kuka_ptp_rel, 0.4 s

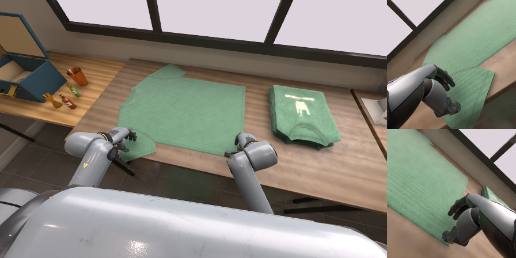R joints -22 14 -33 131 -19 -75 34, 400 -153 36, 0 0 -100, 100 -7 0, 39, tips 17 19 124, 26 75 125, 6 74 125, -15 75 121. L joints -37 25 2 138 23 -62 4, 359 338 33, 0 0 -100, -100 7 0, 39, tips 17 -19 124, 26 -75 125, 6 -74 125, -15 -75 121. Torso joints 675. Base. Head 8 58. Camera 118 10 615, 53 7 -85, 14 -99 0

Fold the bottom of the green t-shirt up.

R: PTP_REL {A1 -0.43, A2 0.03, A3 -0.11, A4 -2.06, A5 -0.45, A6 2.32, A7 0.78}
L: PTP_REL {A1 0.54, A2 -0.47, A3 -1.02, A4 -2.13, A5 -0.83, A6 1.61, A7 -0.39}
L: GRIP(39.3)
